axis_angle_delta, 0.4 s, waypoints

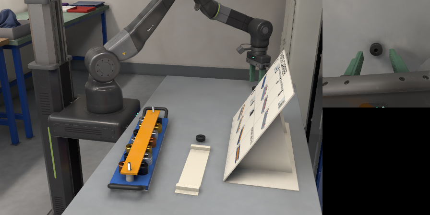R 637 300 45, 0 0 -100, -57 82 0, 54. Base. Camera 629 -1321 584, -23 89 -38, 97 24 -1

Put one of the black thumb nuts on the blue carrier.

position: -0.1 -0.1 -2.6
